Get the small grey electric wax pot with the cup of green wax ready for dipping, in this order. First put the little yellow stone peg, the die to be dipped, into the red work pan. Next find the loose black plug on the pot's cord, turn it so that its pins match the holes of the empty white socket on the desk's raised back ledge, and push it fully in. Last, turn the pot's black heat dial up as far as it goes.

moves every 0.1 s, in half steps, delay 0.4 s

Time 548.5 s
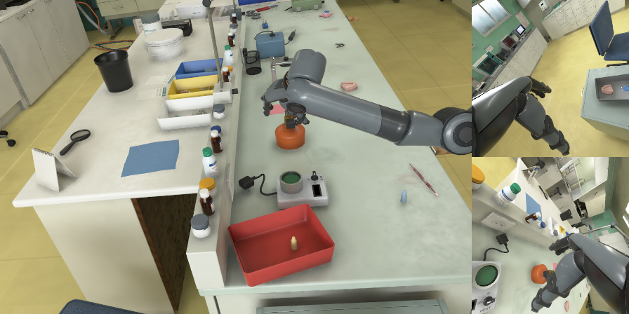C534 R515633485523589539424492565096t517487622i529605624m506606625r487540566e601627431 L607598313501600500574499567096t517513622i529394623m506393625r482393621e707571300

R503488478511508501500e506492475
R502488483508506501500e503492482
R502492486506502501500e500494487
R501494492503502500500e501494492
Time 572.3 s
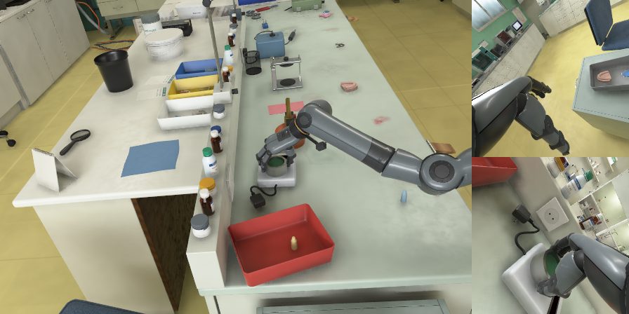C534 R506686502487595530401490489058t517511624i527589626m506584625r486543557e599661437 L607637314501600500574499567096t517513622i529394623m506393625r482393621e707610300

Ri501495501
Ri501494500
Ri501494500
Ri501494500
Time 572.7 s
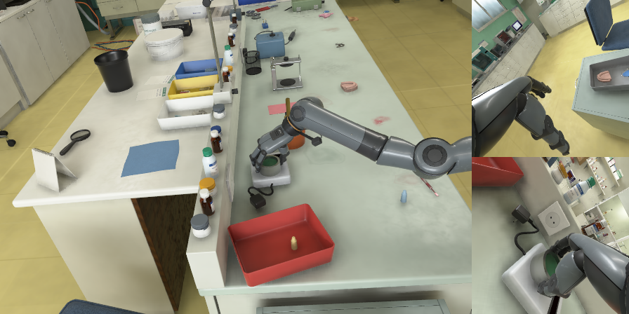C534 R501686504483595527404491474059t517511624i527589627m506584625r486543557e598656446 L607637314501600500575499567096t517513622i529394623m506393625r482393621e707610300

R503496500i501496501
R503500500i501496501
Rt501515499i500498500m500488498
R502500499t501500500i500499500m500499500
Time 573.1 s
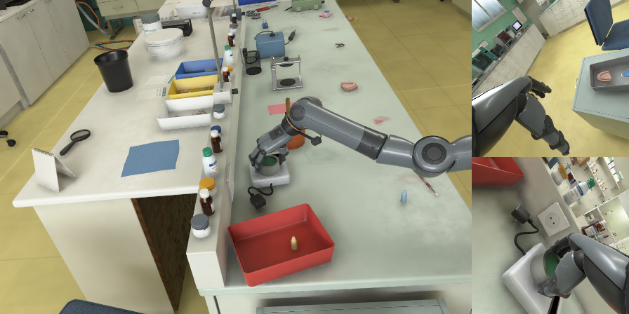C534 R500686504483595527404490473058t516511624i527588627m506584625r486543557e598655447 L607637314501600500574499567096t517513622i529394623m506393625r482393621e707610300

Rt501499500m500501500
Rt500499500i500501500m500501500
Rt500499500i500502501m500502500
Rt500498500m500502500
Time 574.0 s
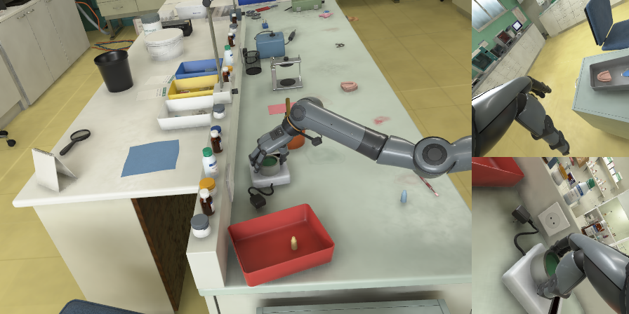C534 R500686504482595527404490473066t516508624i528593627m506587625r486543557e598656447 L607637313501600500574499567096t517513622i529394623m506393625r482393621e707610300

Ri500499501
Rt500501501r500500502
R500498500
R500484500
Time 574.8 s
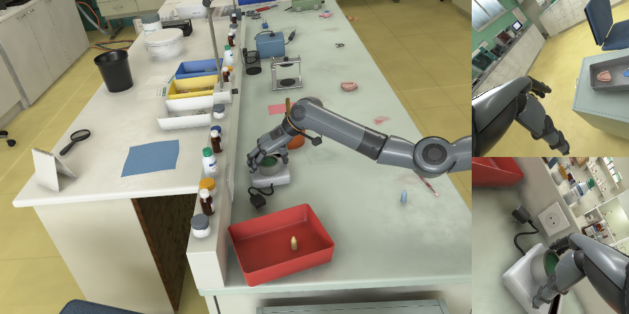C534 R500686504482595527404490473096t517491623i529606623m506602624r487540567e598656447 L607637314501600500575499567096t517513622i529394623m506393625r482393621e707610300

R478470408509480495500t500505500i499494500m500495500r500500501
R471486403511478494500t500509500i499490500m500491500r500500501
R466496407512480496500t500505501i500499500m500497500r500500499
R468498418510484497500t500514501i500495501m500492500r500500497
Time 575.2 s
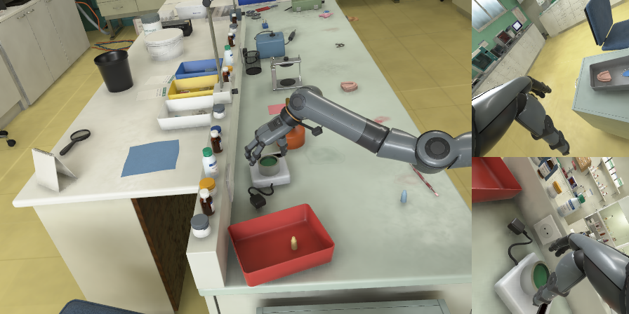C534 R499674498481594529406491468088t517495624i528600625m506600624r487540566e597650444 L607637314501600500575499567096t517513622i529394623m506393625r482393621e707610300

R475500440506488498500t500501499i500497500m500497500r500500499
R484500464502492499500t500503499i499494500m500495500r500500501
R494500487t500497499i500499499m500496500
Rt500502499i500497499r500500501
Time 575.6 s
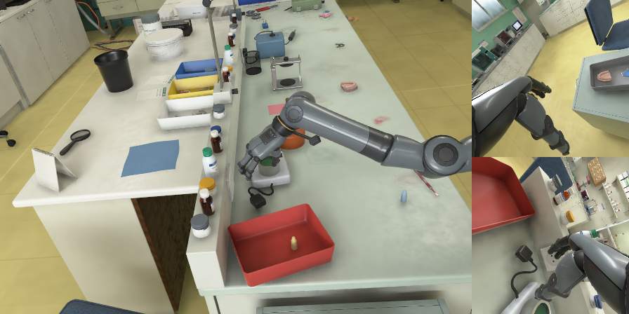C534 R493671477480592534412498453076t517502624i528594625m506593624r487540567e597648436 L607637313501600500574499567096t517513622i529394623m506393625r482393621e707610300

Rt500501500i500501500m500499500
Rt500513499i500494500m500494499r500500498
R499512496503500500500t500501500i500498500m500499500r500500499
R497532493504502499500t500504500i500496500m500498500
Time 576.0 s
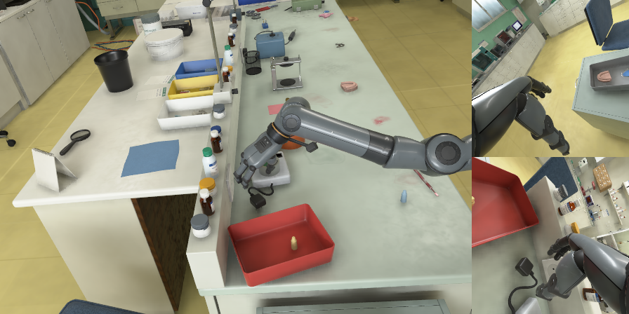C534 R490671471480592535414500449067t517505624i527589625m506588625r487540567e597646435 L607637314501600500575499567096t517513622i529394623m506393625r482393621e707610300

R494550489506502498500t500496500m500501501r500500501
R494556489506502498500
R497552490504502499500t500498500
R499542496
R500538497t500501500i500499500m500499500e504514492
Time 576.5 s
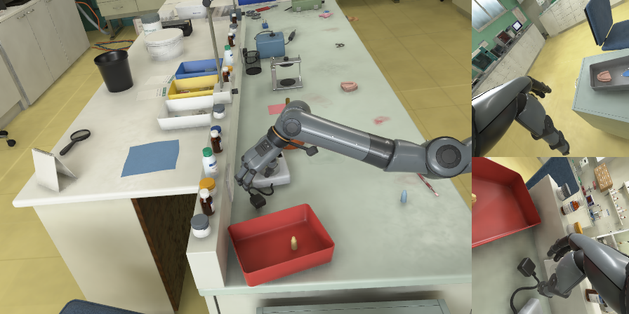C534 R490673470480591536414501449056t517512623i527585625m506584624r487540566e597648434 L607637314501600500575499567096t517513622i529394623m506393625r482393621e707610300

R500536500t500501500e503510495
R500526500e503512500
hold
hold
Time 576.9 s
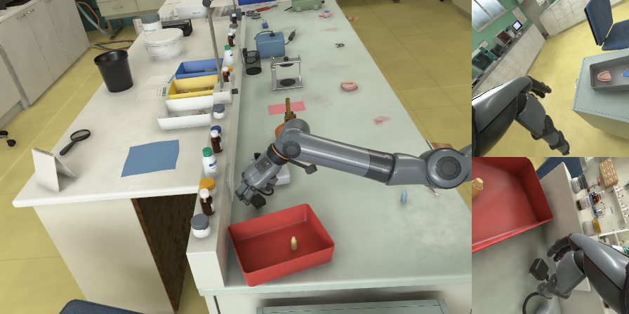C534 R489686468481590539413503451059t517509623i527584625m506585625r487540567e598654433 L607637313501600500574499567096t517513622i529394623m506393625r482393621e707610300

hold
Rt500505500i500495500m500495500
hold
Rt500505500m500495500
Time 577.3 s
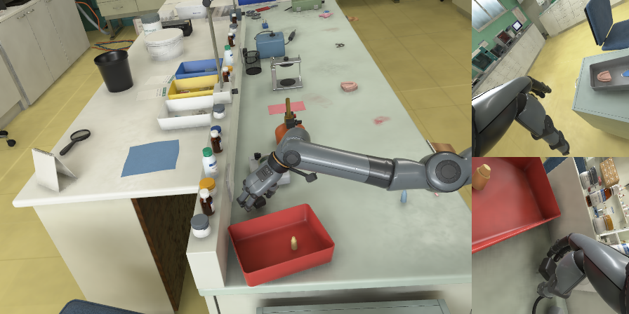C534 R489691468481590539413503451058t517510623i527584625m506584625r487540567e598656433 L607637313501600500574499567096t517513622i529394623m506393625r482393621e707610300

Rt500504500i500495500m500494500
Rt500504500i500495500m500494500
Rt500504500i500495500m500494500
Rt500504500i499495500m500494500
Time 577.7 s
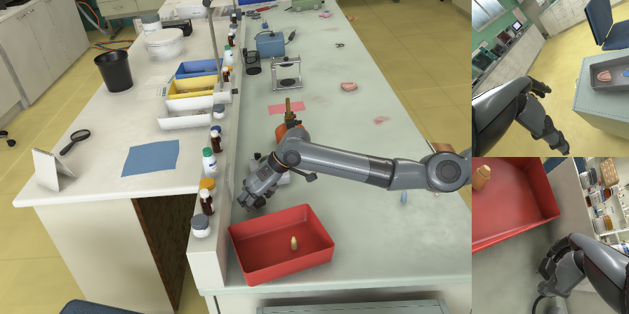C534 R489691468481590539413503451053t517512623i527581625m506582625r487540567e598656433 L607637313501600500574499567096t517513622i529394623m506393625r482393621e707610300

Rt500504500i499494500m500494500
Rt500504500i499494500m500494500
Rt500501500i499494500m500499499
Ri500499500m500498499
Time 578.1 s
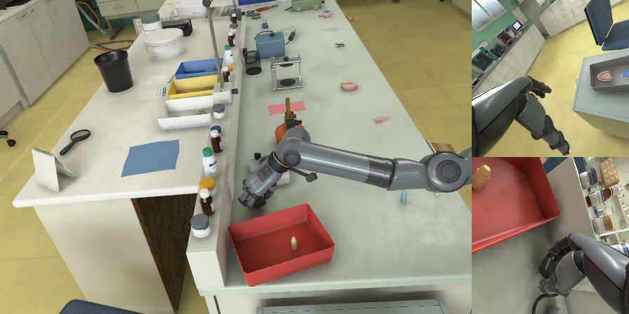C534 R489691468481590539413503451042t517517623i526575625m506575625r487540567e598656433 L607637313501600500574499567096t517513622i529394623m506393625r482393621e707610300

Rt501513497i500494498m500493497r500500499
Rt502526494i499489497m500487496r500500497
Rt503534489i499484495m500484494
Rt503532490r500500497
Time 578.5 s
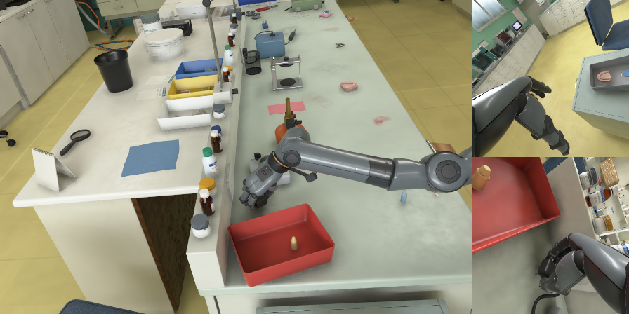C534 R489691468481590539413503451033t517519624i526569625m506569625r487540567e598656433 L607637313501600500574499567096t517513622i529394623m506393625r482393621e707610300

Rt503532490i499483495m500483494r500500497
Rr500500497
Rr500500497
hold
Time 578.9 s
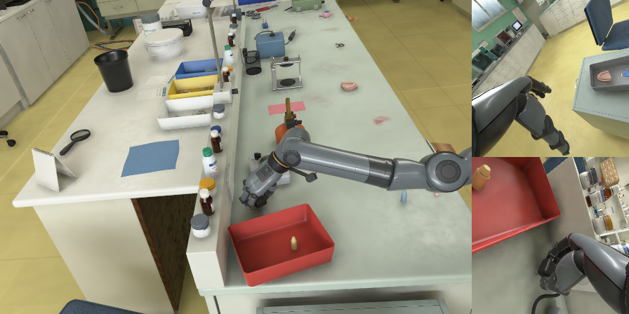C534 R489691468481590539413503451030t517522623i525568625m506568625r487540564e598656433 L607637313501600500574499567096t517513622i529394623m506393625r482393621e707610300

R502488499m500483493r500501497
R502468499
R501458502498502504500
R501464504493504513500t504533489r500501498
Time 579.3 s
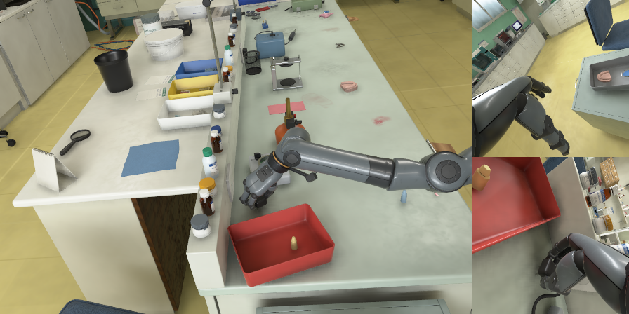C534 R489691468481590539413503451030t517521623i525568625m506568625r487540560e598656433 L607637313501600500574499567096t517513622i529394623m506393625r482393621e707610300

R502478506487506523500
R502488512484510531500
R503496513480514536500
R503498513478514540500e516536462
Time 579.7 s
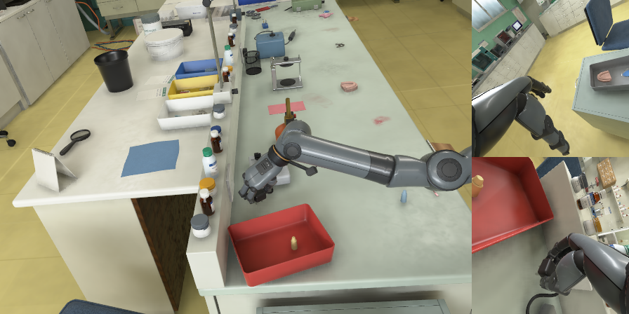C534 R489686468480590539413502451030t517521623i525568625m506568625r487541558e598655432 L607637313501600500574499567096t517513622i529394623m506393625r482393621e707610300

R503498513477516539500e517528463
R503498513475518536500e515522470
R503500513471518531500e513516477
R502500512466518527500e506506482
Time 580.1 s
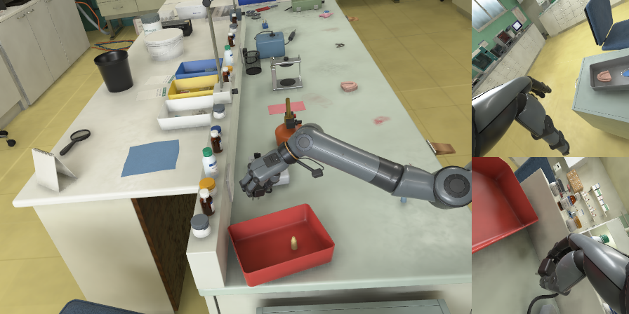C534 R488683470459587528412472461030t517521623i525568625m506568625r486542556e600662425 L607637314501600500574499567096t517513622i529394623m506393625r482393621e707610300

R499500511462520523500
R500500510461520518500
R500502510460520517500
R500502510458520518500
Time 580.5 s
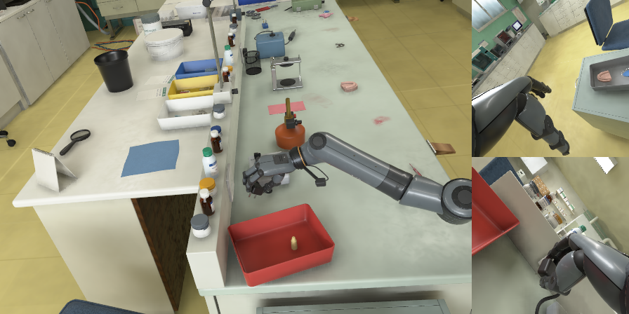C534 R488682472441579516420443481030t517521623i525568625m506568625r487542556e604667418 L607637313501600500574499567096t517513622i529394623m506393625r482393621e707610300

R500502510461520518500
R500502510461520518500e500484487
R499502508460520517500e498480488
R498502507460520517500
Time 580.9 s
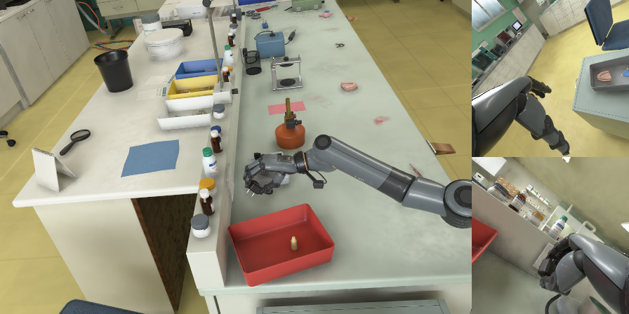C534 R487682474431572502429431513030t517522623i525568625m506568625r487542556e604666415 L607637313501600500574499567096t517513622i529394623m506393625r482393621e707610300

R498504504460522514500
R498504504462524510500
R495502504464524506500
R495500504464526503500
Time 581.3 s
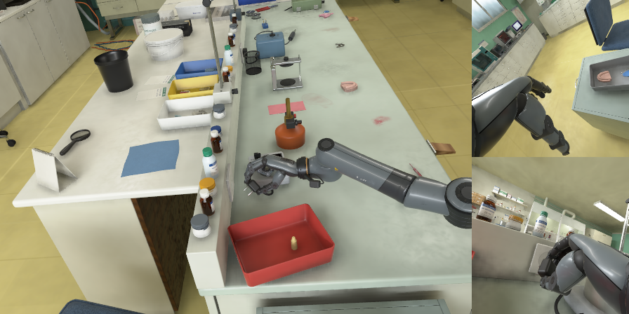C534 R487682476422563494441430540030t516522623i525568625m506568625r487542556e604663413 L607637314501600500575499567096t517513622i529394623m506393625r482393621e707610300

R495500504464528500500
R494500502464528500500
R494500502466526502500
R494500502466526502500
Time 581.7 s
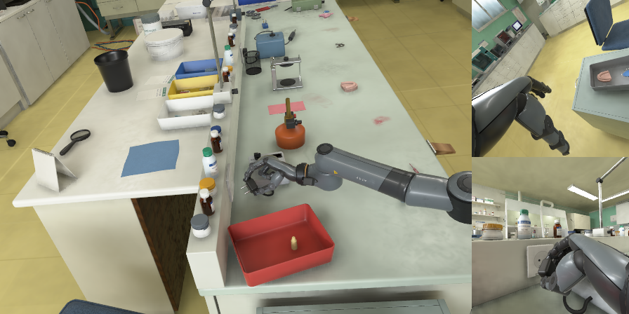C534 R486682477415552491458444571030t516522623i525568625m506568625r487542556e603657410 L607637313501600500574499567096t517513622i529394623m506393625r482393621e707610300

R494500502464526500500
R494498502463526502500
R494498502466526502500
R494498502468524502500
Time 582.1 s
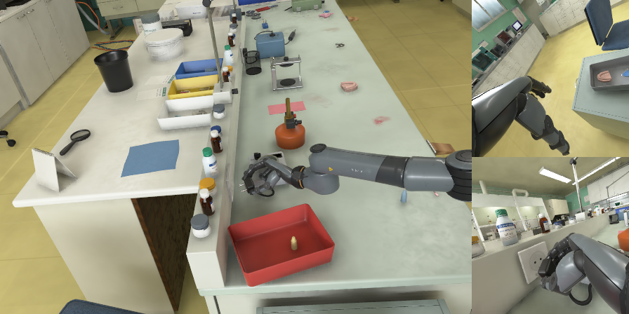C534 R484682479413549495475466591030t516522623i525568625m506568625r487542556e601642411 L607637313501600500574499567096t517513622i529394623m506393625r482393621e707610300

R496500501474518500500
R497498500482514499500
R500498500487508500500
hold
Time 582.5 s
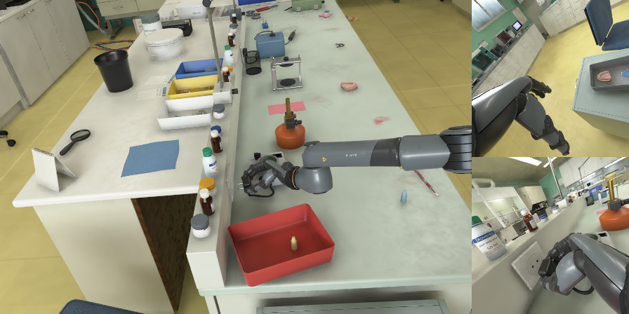C534 R483682480411546499495491599030t516522623i525568625m506568625r487542556e600631418 L607637314501600500574499567096t517513622i529394623m506393625r482393621e707610300

R500500500
hold
hold
R497498505501504502500t506533489r500501500
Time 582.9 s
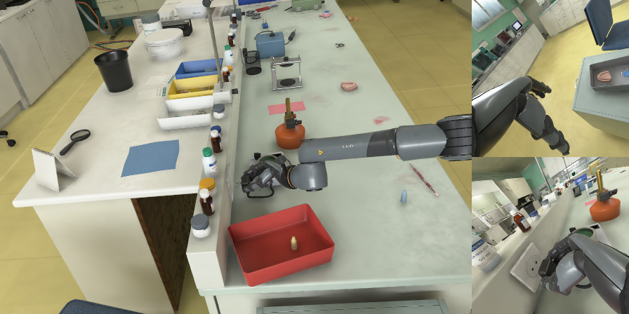C534 R482682480411546501503504600030t516522623i525568625m506568625r487542556e599627423 L607637313501600500574499567096t517513622i529394623m506393625r482393621e707610300

R495496509501506504500
R492494509501506504500
R493496508501504504500
R495496504
hold
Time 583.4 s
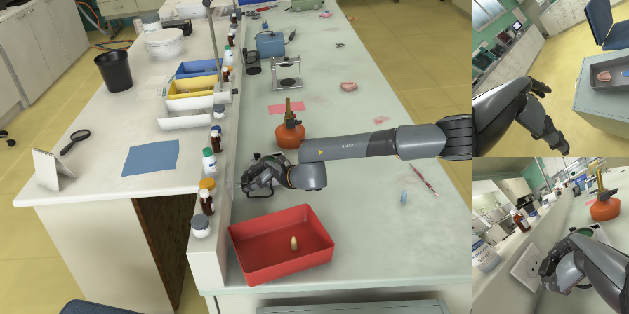C534 R482682481411546502504503600030t516522623i525568625m506568625r486542556e599627423 L607637313501600500574499567096t517513622i529394623m506393625r482393621e707610300

R500500500500502500500
R500500500
hold
hold
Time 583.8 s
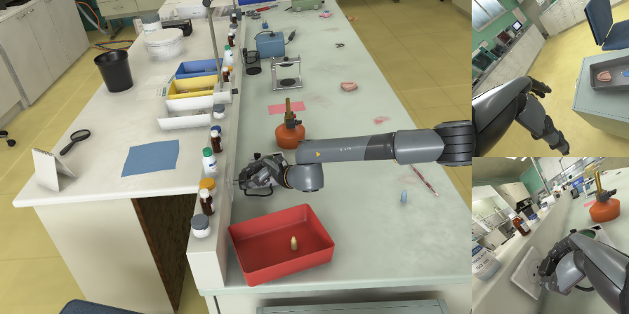C534 R481682482410543505507502600030t517522623i525568625m506568625r486543556e599630424 L607637314501600500575499567096t517513622i529394623m506393625r482393621e707610300

hold
hold
R502498499
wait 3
R497500500500498500500
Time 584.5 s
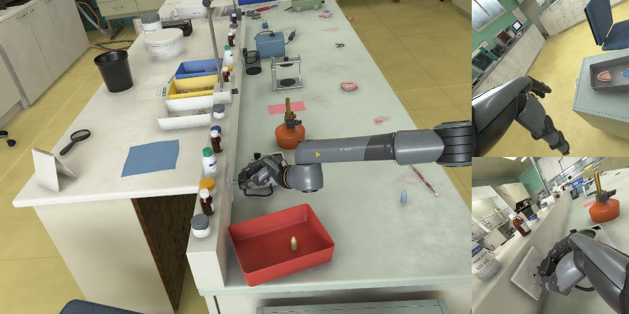C534 R480681482410543506507502600030t517522623i525568625m506568625r486543556e599630424 L607637314501600500574499567096t517513622i529394623m506393625r482393621e707610300

R496500498501498502500
R496500498
R493498498
R493498501
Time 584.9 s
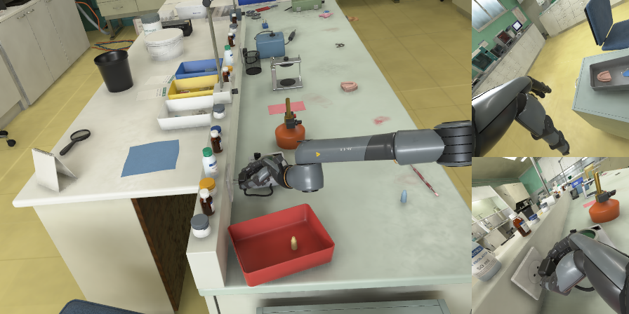C534 R481681482410543505507502600030t517522623i525568625m506568625r486543556e599630424 L607637314501600500574499567096t517513622i529394623m506393625r482393621e707610300

R493498501
R490498500
R488500502
R486500501
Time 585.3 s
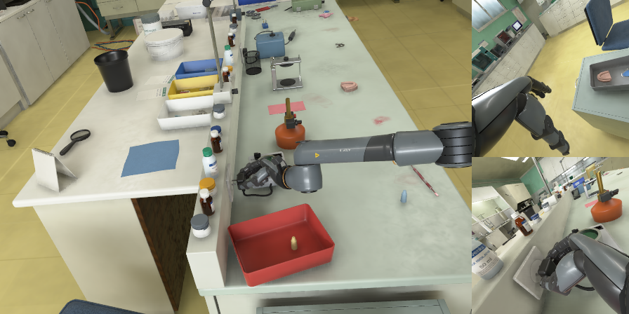C534 R479681482410543505506501600030t517522623i525568625m506568625r486543556e598631424 L607637313501600500574499567096t517513622i529394623m506393625r482393621e707610300

R483500501
R483500501
R486500501
R487500500
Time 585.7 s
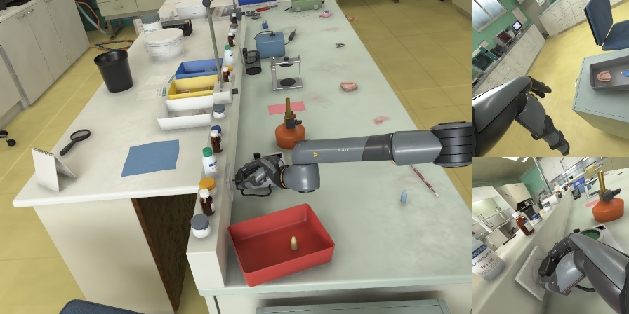C534 R478681482410543505506501600030t516521623i525567625m506568625r486543556e598632426 L607637313501600500574499567096t517513622i529394623m506393625r482393621e707610300

Rt507533489m500484494
hold
hold
R484500500
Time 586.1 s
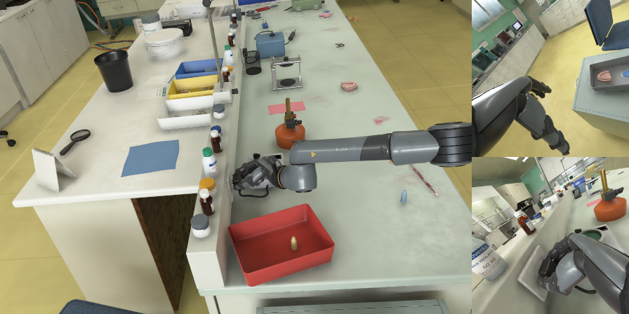C534 R476681482410543505506502600030t516521623i525567625m506568625r486543556e597634429 L607637313501600500575499567096t517513622i529394623m506393625r482393621e707610300

R480500501
R478498502t504533489
R477498500
R476500499
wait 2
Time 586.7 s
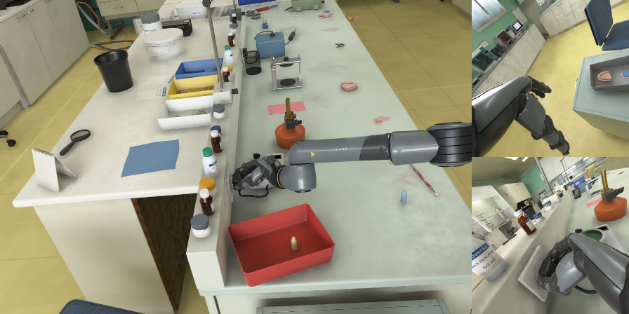C534 R476681483410543505507502600030t516521623i525567624m506567624r486543556e597635430 L607637313501600500575499567096t517513622i529394623m506393625r482393621e707610300

R487500500
R498500497t504526494i499489497m500488496
R498500497t501509499i500496499m500496499
R498500497t499499500i500500499m500500499
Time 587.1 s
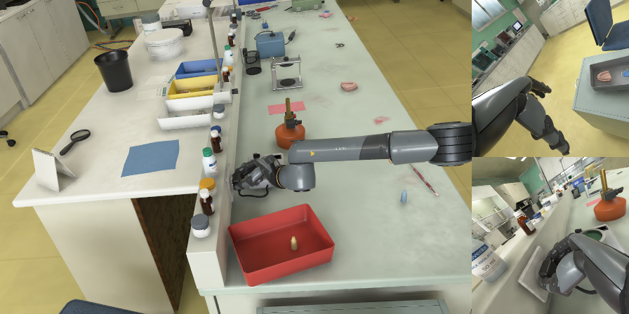C534 R476681483410544505507502600030t514520623i525566624m506567624r486543556e597635431 L608637313501600500575500567096t517513622i529394623m506393625r482393621e707610300

Rt499498500i500501500m500501500
Rt499498500i500501500m500501500
Rt500497500i500501500m500501500
Rt500495500i501506500m500506500r500499502
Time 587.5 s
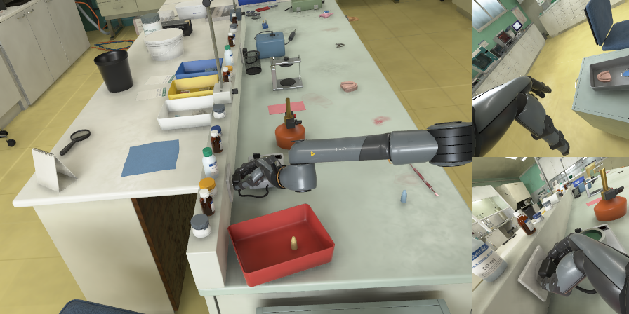C534 R476681483410543505506502600030t515520623i525567624m506568625r486543556e597634429 L607637313501600500574499567096t517513622i529394623m506393625r482393621e707610300

Rt501496500i501510500m500510499r500499505
Rt502499500i501511500r500499505
R498498501i501511500m500504500r500499505
R498500501i501509500r500499505
